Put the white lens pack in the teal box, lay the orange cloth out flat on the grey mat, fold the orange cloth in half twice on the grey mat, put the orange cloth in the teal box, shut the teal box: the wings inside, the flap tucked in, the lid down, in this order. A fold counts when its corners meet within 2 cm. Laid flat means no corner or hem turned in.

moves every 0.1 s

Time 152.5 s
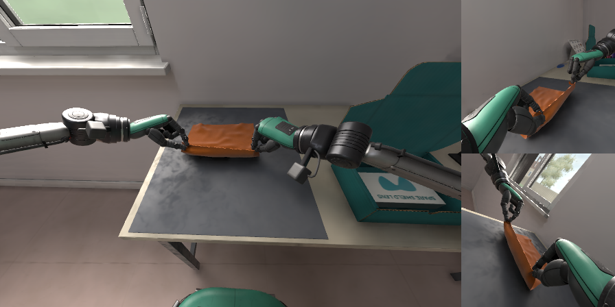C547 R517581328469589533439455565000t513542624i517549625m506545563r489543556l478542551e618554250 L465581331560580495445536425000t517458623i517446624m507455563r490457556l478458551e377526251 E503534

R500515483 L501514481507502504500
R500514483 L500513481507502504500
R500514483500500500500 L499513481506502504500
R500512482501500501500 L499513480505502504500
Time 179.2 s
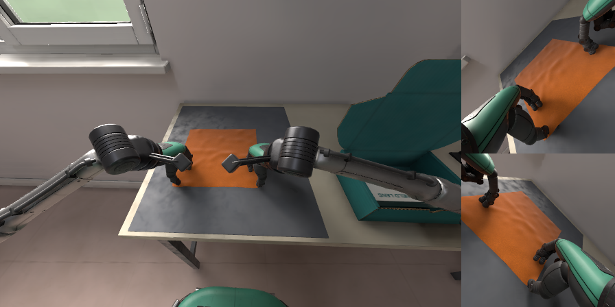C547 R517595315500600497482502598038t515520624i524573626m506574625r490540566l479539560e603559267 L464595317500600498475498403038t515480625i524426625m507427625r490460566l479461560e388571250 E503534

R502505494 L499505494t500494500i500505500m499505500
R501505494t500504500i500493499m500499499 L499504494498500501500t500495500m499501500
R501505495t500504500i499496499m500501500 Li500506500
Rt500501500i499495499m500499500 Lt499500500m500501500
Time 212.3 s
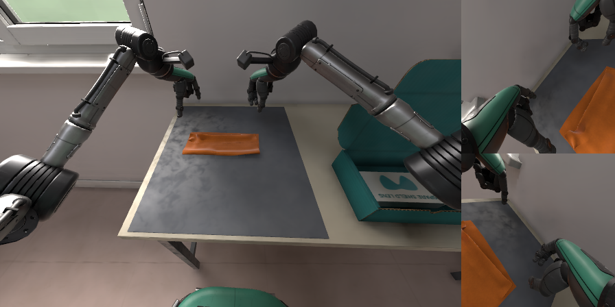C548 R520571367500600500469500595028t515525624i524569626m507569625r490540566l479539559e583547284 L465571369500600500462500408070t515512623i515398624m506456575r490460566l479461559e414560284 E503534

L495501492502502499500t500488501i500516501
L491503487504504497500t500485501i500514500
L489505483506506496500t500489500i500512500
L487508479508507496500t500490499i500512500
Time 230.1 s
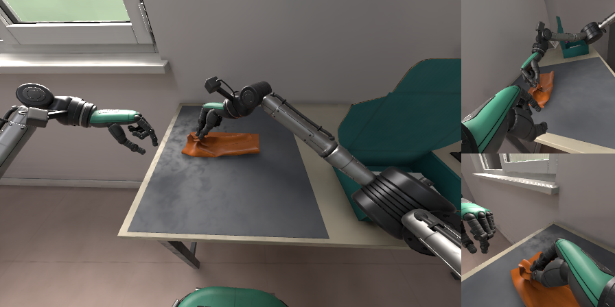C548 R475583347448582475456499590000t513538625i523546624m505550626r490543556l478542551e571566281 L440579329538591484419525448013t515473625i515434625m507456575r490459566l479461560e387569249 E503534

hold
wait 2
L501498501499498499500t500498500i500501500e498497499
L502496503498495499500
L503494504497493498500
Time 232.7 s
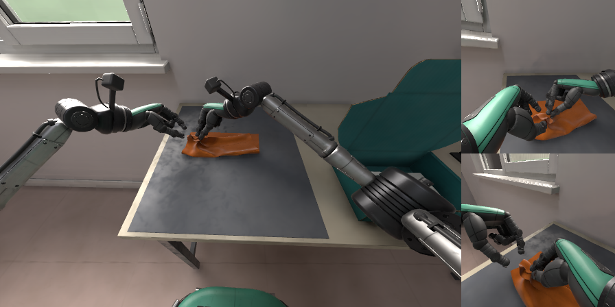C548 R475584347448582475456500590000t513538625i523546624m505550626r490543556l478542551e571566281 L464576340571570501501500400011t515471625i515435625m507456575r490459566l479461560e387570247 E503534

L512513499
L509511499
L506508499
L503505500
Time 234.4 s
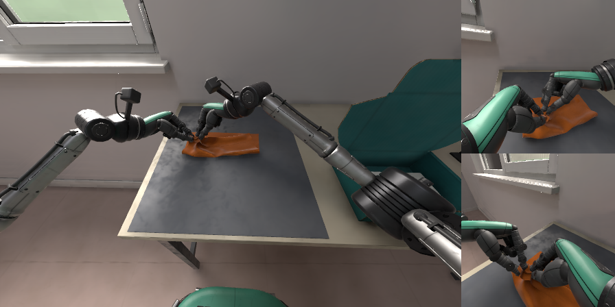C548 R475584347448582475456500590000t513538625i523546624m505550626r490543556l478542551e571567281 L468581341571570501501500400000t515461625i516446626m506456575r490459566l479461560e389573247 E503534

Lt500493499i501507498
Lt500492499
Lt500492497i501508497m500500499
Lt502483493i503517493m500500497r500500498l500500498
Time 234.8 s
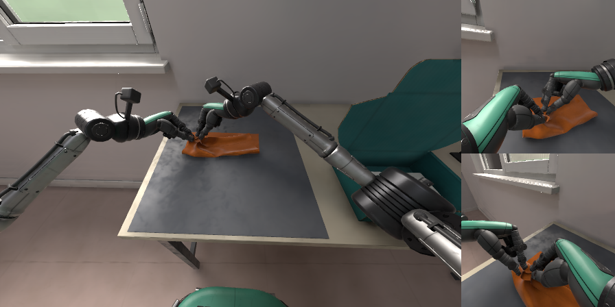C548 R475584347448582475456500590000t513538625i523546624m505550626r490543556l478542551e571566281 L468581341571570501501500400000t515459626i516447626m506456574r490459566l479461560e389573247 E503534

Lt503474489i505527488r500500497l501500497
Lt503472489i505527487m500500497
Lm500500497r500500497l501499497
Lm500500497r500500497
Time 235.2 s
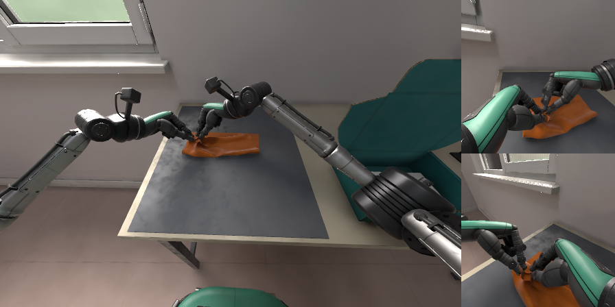C548 R475584347448582475456500590000t513538625i523546624m505550626r490543556l478542551e571566281 L468581341571570501501500400000t515458626i517448626m506456570r490459562l480461556e389573247 E503534

Lm500500497l500500498
Lm500500497r500500497l500500498
Lm500500497l500500498
Lm500500497r500499497l500500498
Lm500500497l500499498
Lm500500497
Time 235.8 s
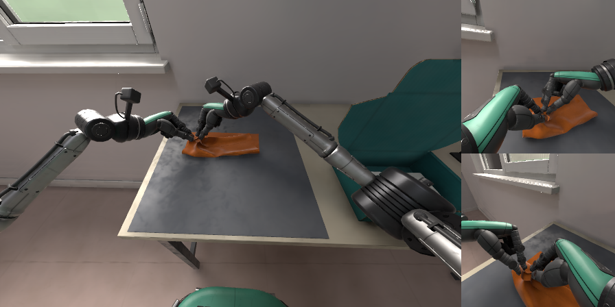C548 R475584347448582475456500590000t513538625i523546624m505550626r490543556l478542551e571566281 L468581341571570501501500400000t515458626i517448626m507456565r490459557l479460552e389573247 E503534

Lm500499498r499499499
Ll500499499
Lr500499499
Lr500499499
hold
Rt504521492i498495497m501491495
Rt503510496i500503500m501500497r500499502l501499502
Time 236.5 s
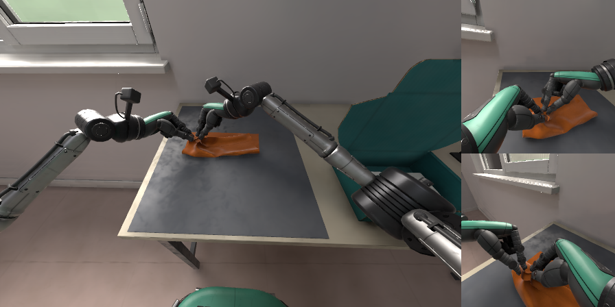C548 R475584347448582475456500590000t513538625i523546624m506550626r490543556l478542551e571566281 L468581341571570501501500400000t515458626i517448626m507455563r490457556l478459551e389573247 E503534

Rt503495498i501514502m501512499r500498507l501499503
Rt502488499i502521501m500517499r500498506l500498505
Rt503485500i501520500m500517501
Rt500490501i500512499m500509501r500500502
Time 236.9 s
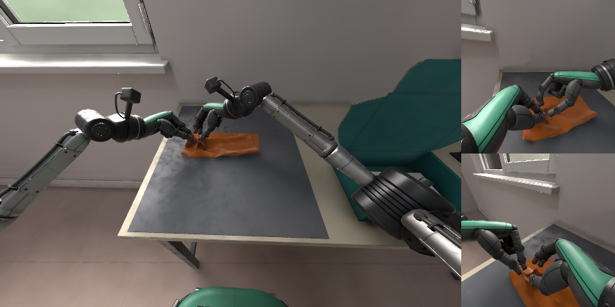C548 R475584347448582475456500590025t515527624i524566625m506568625r490541562l478540556e571566281 L468581341571570501501500400000t515458626i517448626m507455563r490457556l478459551e389573247 E503534

Rm500502500r500500502l500500502
Rm500499500r500500502
Rt500501500r500500502l500500502
Ri500499500r500500502
R501498500l501499502 L499500500
R503496500 L498499499
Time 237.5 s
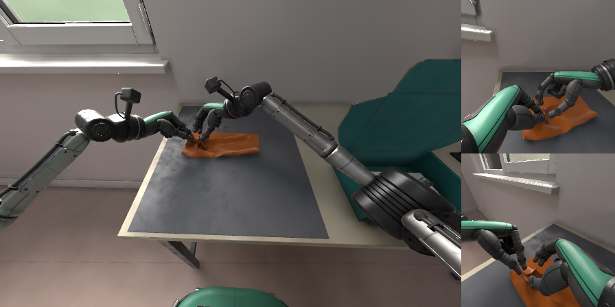C548 R475583347448582475456500590026t515526624i524567625m506568625r490541566l478539559e571566281 L467581341571570501501500400000t515458626i517448626m507455563r490457556l478459551e389573247 E503534

R505492501 L496498499
R507489501 L495497500
R509488501 L495495501
R511488501500501499500e509492502 L495493503
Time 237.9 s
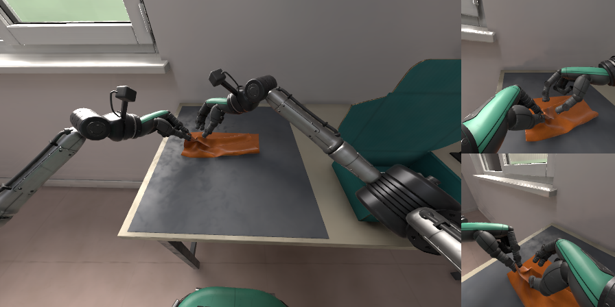C548 R478579347448582475456500590026t515526624i524567625m506568625r490541566l479539560e573565281 L465580341571570501501500400000t515458626i517448626m507455563r490457556l478459551e388572247 E503534

R514486501501501497500 L496492504500500501500
R517486502502501496500 L497491504500502502500
R518485502502502495500 L498491505500504503500
R519486502502502494500 L498491507500504504500i505527487
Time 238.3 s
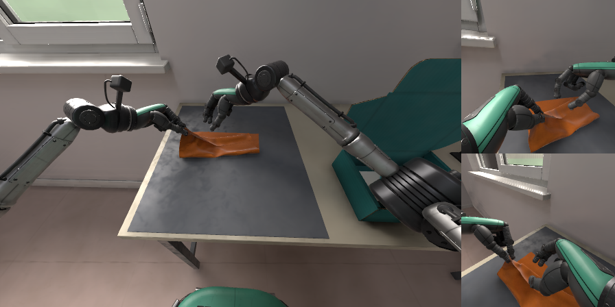C548 R485573348452585478458500591026t515526624i524567625m506568625r490541566l479539560e577561282 L464576343569572499498500400000t515458625i517448626m507455563r490457556l478459551e388570250 E503534

R520488502502502493500 L498491507500504504500
R520491502502502494500 L499491508500504504500
R520494503502502494500 L499492508500504504500
R519496503502502495500 L500493509501504503500
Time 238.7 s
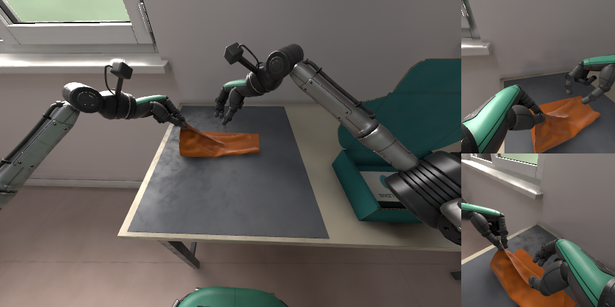C548 R494570349460590483461500592026t515526624i524567625m506568625r490541566l479539560e582557281 L463573346564576495492500400000t515458625i516448626m507455563r490457556l478459551e390569256 E503534

R519498503502502496500 L500495509501504503500
R519499502502502496500 L500498508500503503500
R520499502501502496500 L500499508500501503500
R520500501501501496500 L501501507
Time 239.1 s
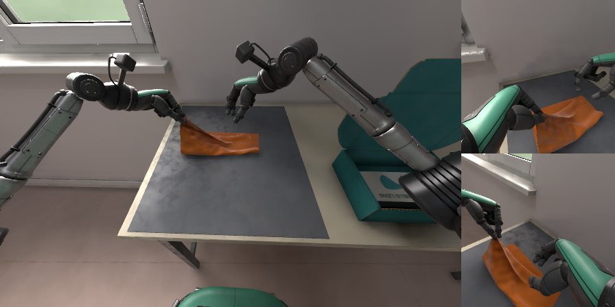C548 R503569351465593486464500593026t515526624i524567625m506568625r490541566l479539560e586556280 L463572350561579492488500401000t515458625i516448626m507455563r490457556l478459551e393568260 E503534

R520501500501501496500 L501502507501500502500
R520501499501502496500 L501502508
R521500499501502496500 L501504509500500501500
R522499500501502496500 L501506508500500501500
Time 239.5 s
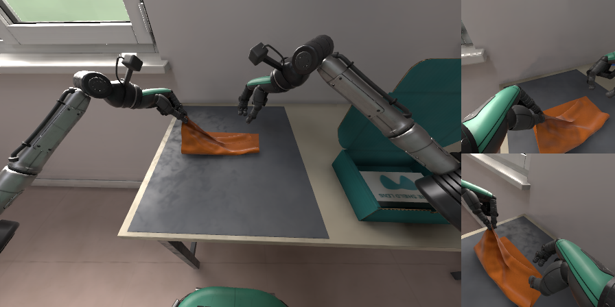C548 R512570351470595489467501594026t515526624i524567625m506568625r490541566l479539560e591555277 L463573353559580493488500401000t515458625i516448626m507455563r490457556l478459551e395568263 E503534

R521499500501502497500e513494494 L500506508501500502500
R519499500501502497500 L500506507
R516499500501501497500 L500505506500500501500
R512499500 L500504505
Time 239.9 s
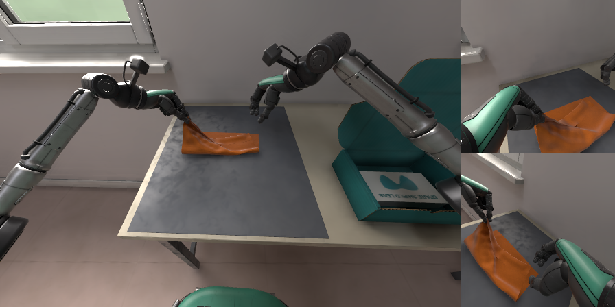C548 R520569351474596491469500595026t515526624i524567625m506568625r490541566l479539560e596553275 L463576357557582493487500401000t515458625i516448626m507455563r490457556l478459551e397569265 E503534

R508499500501500499500 L500503503
hold
L500500500
hold
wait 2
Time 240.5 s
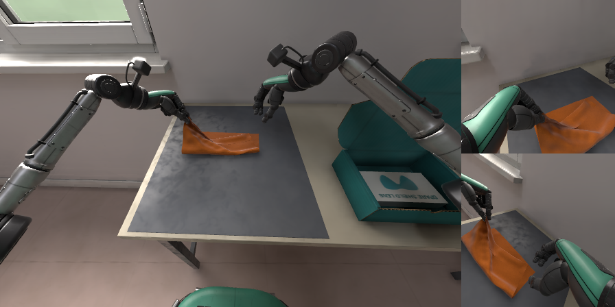C548 R522569351475597492469500595026t515526624i524567625m506568625r490541566l479539560e597553274 L463577358557582493488500401000t515458625i516448626m507455563r490457556l478459551e397569265 E503534

Rt500497501i500504502m500498499
Rt499487502i498516503m499487489
Rt500474501i497526501m499478473
Rt500469499i493530498m500478461
Rt501474497i495524496m501491464
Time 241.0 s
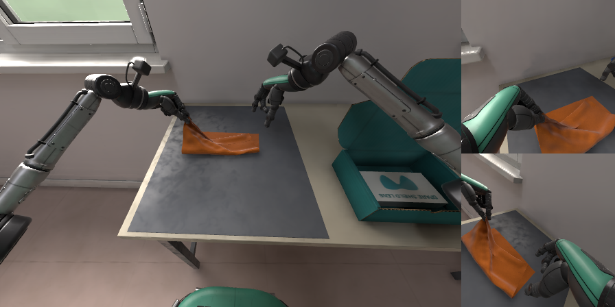C548 R522569351475597492469500595051t515503626i520593627m505546599r490541566l479539560e597553274 L463577358557582493488500401000t515458625i516448626m507455563r490457556l478459551e397569265 E503534

Rt500485497i495513497m501498480
Rm500499491
Rm500499495
Rm500500496
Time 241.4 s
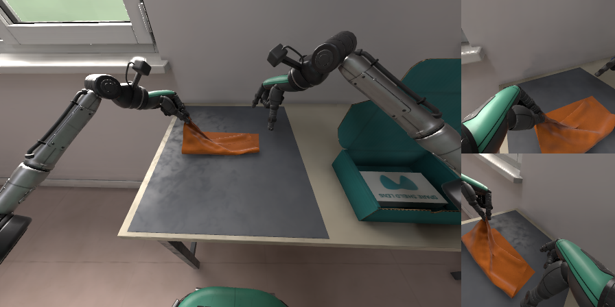C548 R522569351475597492469500595071t515488623i516605624m506543577r490541566l479539560e597553274 L463577358557582493488500401000t515458625i516448626m507455563r490457556l478459551e397569265 E503534

R501499500t500505501i499490501 L501497499t504471488i506529486
R502498499499501501500t500511501i499484501 L503494499500501500500t504471487i506529485
R504497497499501503500t500512501i500484501 L504491499501502499500
R505497496499500504500t500513500i500487500 L506488498501502498500
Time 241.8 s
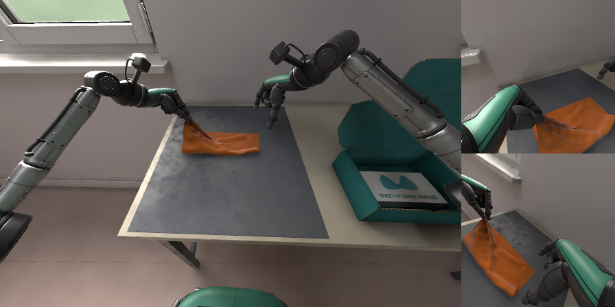C548 R523569351473596491470500595054t515498624i515591625m506544574r490541566l479539560e598553273 L464575357558581493486501401000t515457625i516448626m507455563r490457556l478459551e398568266 E503534

R506496496499500505500t500512500i500487500 L508484497502503498500
R507495497498501506500t500512500i500487500 L509482496502503498500
R508495496498501507500t500512500i500487500 L509480496502504497500
R507496496498501507500t500511500i500488500 L509478497502504497500
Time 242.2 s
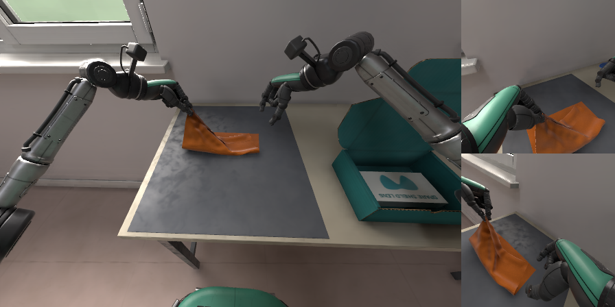C548 R526567349465593489471500596032t515512624i515575625m506544574r490541566l479539560e601555271 L468567356560579492482504402000t514457625i516448626m507455563r490457556l478459551e399568268 E503534

R506496496498500506500t500510500i500496500 L510478497502504497500
R507496496497500506500t500509500i500495500 L510478496502504497500t504471487
R506496496497501507500t500502500i500499500 L509479495502504497500e501494505
R505496496498501507500t501504499i501491499m500500499r500500499l500500499 L509479496502504496500
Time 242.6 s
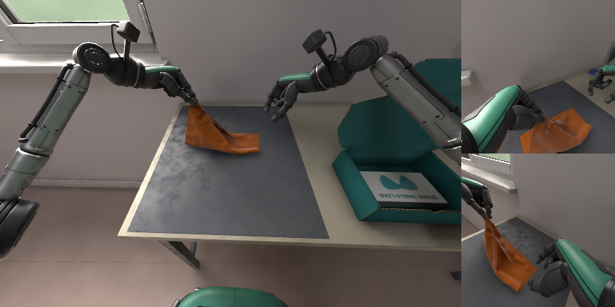C548 R528565347456589486472501596018t515523625i515568625m506543574r490541566l479539560e604556268 L472558354563577491476508403000t514457625i516448626m507455563r490457556l478459551e400566271 E503534

R504496496498501507500t500501500i500498500m500501500r500499500l500501500 L510479496502504496500
R503497496498501507500t500502500i500498500m500501500 L511480495502504497500
R503497496498500507500t501512498i501491498m500500498r500500499l500500499 L511480495503504497500
R502498496498500507500t500502500i500501500m500499500r500501500l500499500 L511479497503504496500
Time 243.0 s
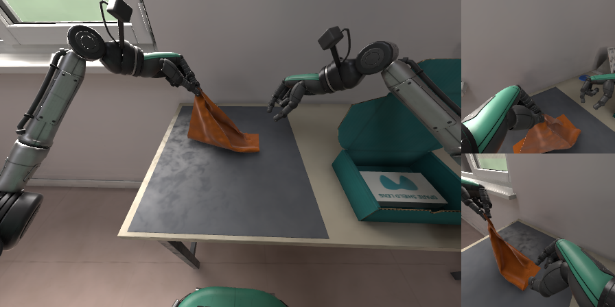C548 R529564346446583484473500596013t515526624i516564625m506544574r490540566l479539559e606558265 L477549352566574490471513405000t514457625i517448626m507455563r490457556l478459551e402564273 E503534

R501498496498501507500t500504499i500498499 L510477497502504496500
R500498495498501506500t499497501i499506501r500500501l500500501 L509478495502504497500
R499497495498501506500m500500501 L509478494503505497500t504471487
R500498495498501507500i499504501 L507478493503505497500
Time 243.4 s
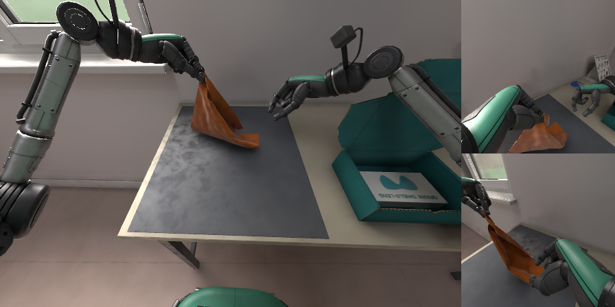C548 R529563344438577483474501597011t515528624i515565625m506543574r490540566l479539560e607559262 L482539351569571488465518408000t514457625i517448626m507455563r490457556l478459551e405562277 E503534

R500498495499501507500 L504478494502504496500
R499498495499501507500 L501478494502503496500
R498498495498501507500 L499477494502503497500
R499499496498501507500 L499478494501503497500
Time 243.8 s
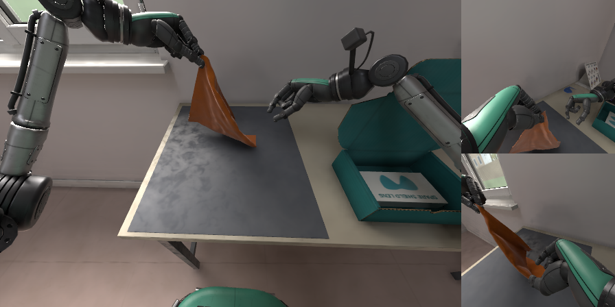C548 R528561342430569482476500597012t515527624i515566625m506543575r490540566l479539560e608562259 L483530348572568487461523411000t514457625i517448626m507455563r490457556l478459551e406560279 E503534

R499499495498500507500 L499479493501503496500
R499499495498500507500 L498478492502503496500
R498498495498501507500 L498478492502503497500
R496499495498501507500 L499479492501503497500
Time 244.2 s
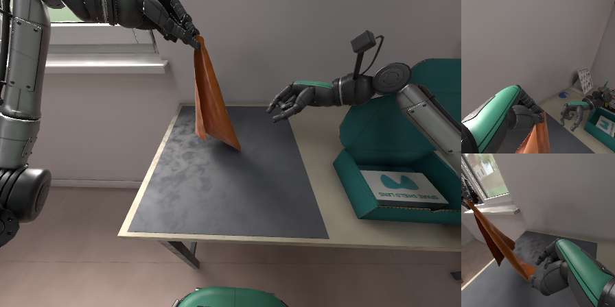C548 R528560340423561481476500597012t515527624i515566625m506543575r490540566l479539560e609564256 L482520345575565485459527413000t514457625i517448626m507455563r490457556l478459551e407558280 E503534

R496501496498501506500 L499480493501503497500
R497503497498501505500 L499483496501503497500
R498504499498500504500 L500487498501502498500
R499505499498500504500 L500490499501501499500
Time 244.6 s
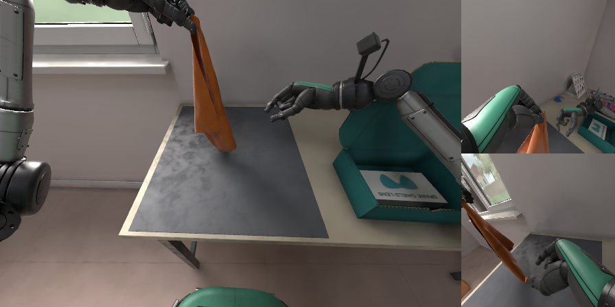C547 R526559339419555482477499597012t515527624i515566625m506543575r490540566l479539560e610566255 L481513342577562483457530415000t513457625i517449626m507455563r490457556l478459551e408556283 E503534

R500506500 L500493500500501499500
hold
L502500502500500500500
hold
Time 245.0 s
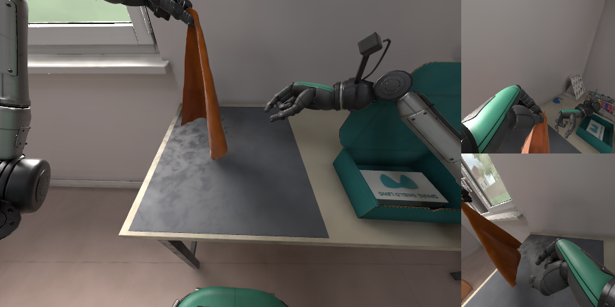C547 R526559338418554481478500597012t515527624i515566625m506543575r490540566l479539560e610566255 L481511342577561483456531416000t513457625i517449626m507455563r490457556l478459551e408555283 E503534

hold
hold
hold
hold
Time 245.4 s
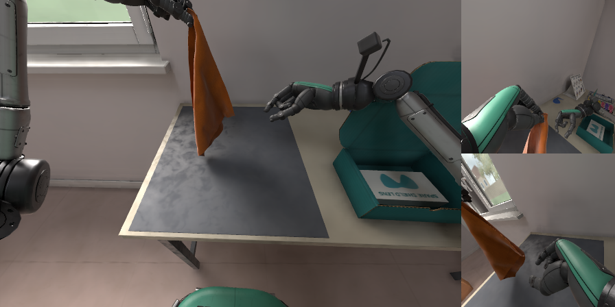C547 R526558338418554481477500597012t515527624i515566625m506543575r490540566l479539560e610566255 L481511342577561483456531416000t513457625i517449626m507455563r490457556l478459551e408555283 E503534

R501507502
hold
hold
hold
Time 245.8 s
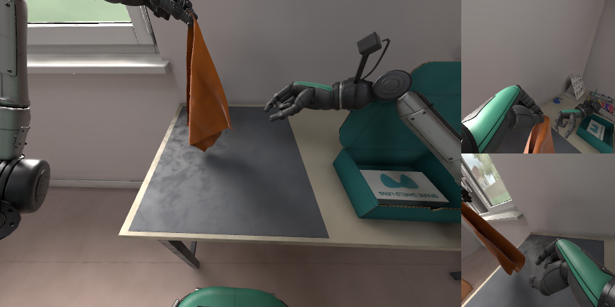C547 R526558338418554481477500597012t515527624i515566625m506543575r490540566l479539560e610566255 L481511342577561483456531416000t513457625i517449626m507455563r490457556l478459551e408555283 E503534

L502500503
L503501504
L504501505
L503501504
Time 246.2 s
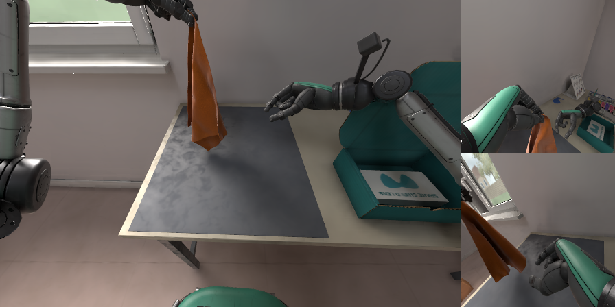C547 R526558338418554481477500597012t515527624i515566625m506543575r490540566l479539560e610566255 L481511342577561483456531416000t513457625i517449626m507455563r490457556l478459551e408555283 E503534

hold
hold
hold
hold
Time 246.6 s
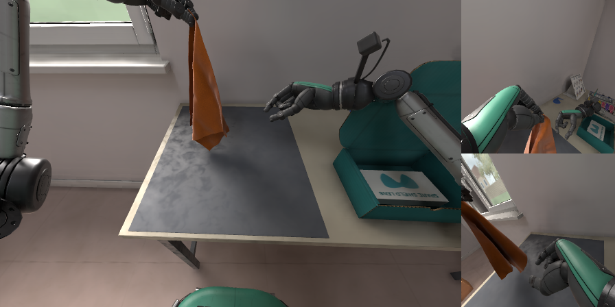C547 R526558338418554481477500597012t515527624i515566625m506543575r490540566l479539560e610566255 L481511342577561483456531416000t513457625i517449626m507455563r490457556l478459551e408555283 E503534

hold
hold
hold
hold
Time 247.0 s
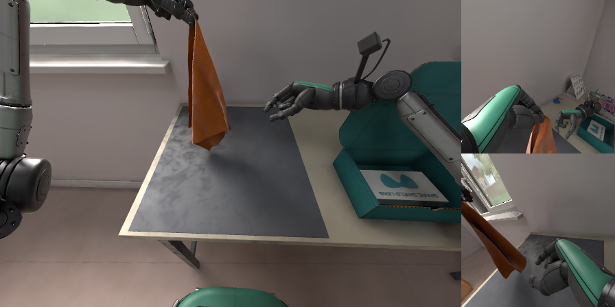C547 R526558338418554481477500597012t515527624i515566625m506543575r490540566l479539560e610566255 L481511342577561483456531416000t513457625i517449626m507455563r490457556l478459551e408555283 E503534

hold
hold
hold
hold
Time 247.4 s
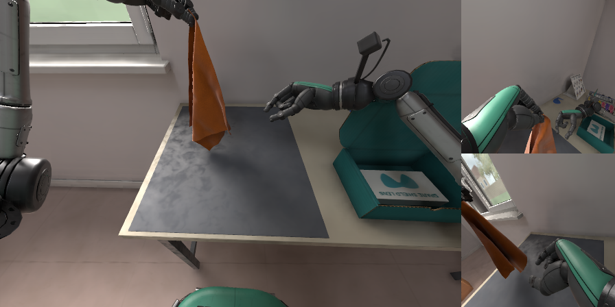C547 R526558338418554481477500597012t515527624i515566625m506543575r490540566l479539560e610566255 L481511342577561483456531416000t513457625i517449626m507455563r490457556l478459551e408555283 E503534

hold
hold
hold
hold
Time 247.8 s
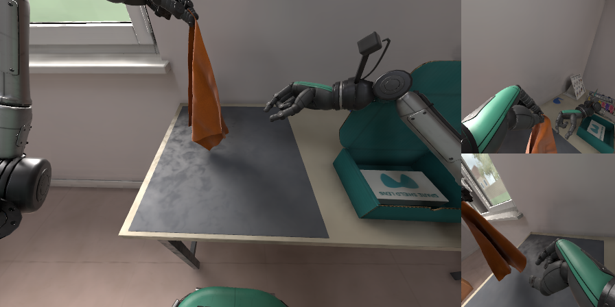C547 R526558338418554481477500597012t515527624i515566625m506543575r490540566l479539560e610566255 L481511342577561483456531416000t513457625i517449626m507455563r490457556l478459551e408555283 E503534

hold
hold
hold
hold
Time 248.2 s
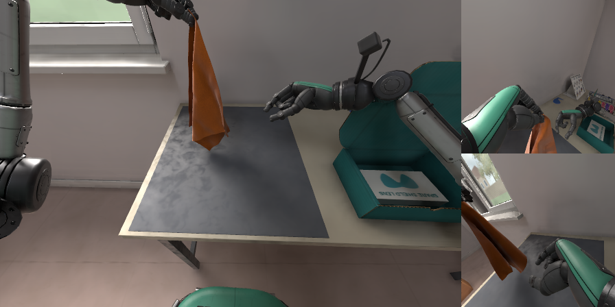C547 R526558338418554481478499597012t515527624i515566625m506543575r490540566l479539560e610566255 L481511342577561483456531416000t513457625i517449626m507455563r490457556l478459551e408555283 E503534

hold
hold
hold
hold
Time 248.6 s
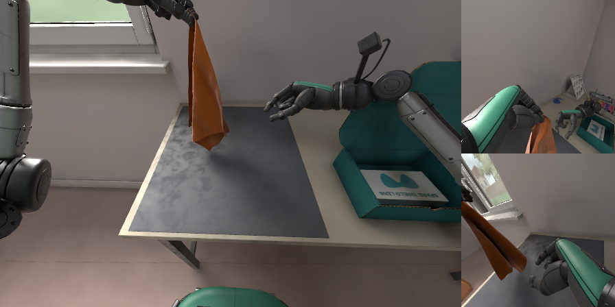C547 R526558338418554481477500597012t515527624i515566625m506543575r490540566l479539560e610566255 L481511342577561483456531416000t513457625i517449626m507455563r490457556l478459551e408555283 E503534

hold
hold
hold
hold
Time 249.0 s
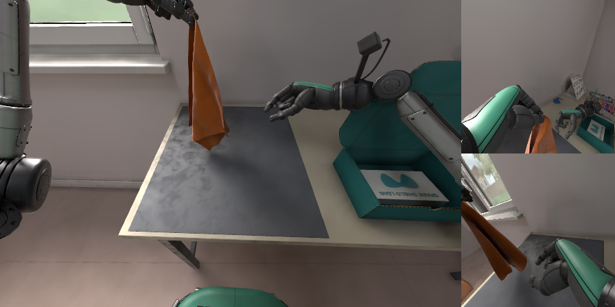C547 R526558338418554481477500597012t515527624i515566625m506543575r490540566l479539560e610566255 L481511342577561483456531416000t513457625i517449626m507455563r490457556l478459551e408555283 E503534

hold
hold
hold
hold
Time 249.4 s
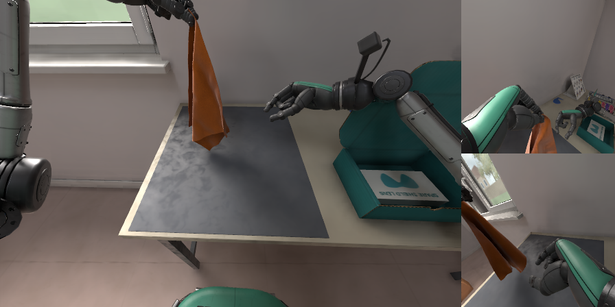C547 R526558338418554481477500597012t515527624i515566625m506543575r490540566l479539560e610566255 L481511342577561483456531416000t513457625i517449626m507455563r490457556l478459551e408555283 E503534

hold
hold
hold
hold
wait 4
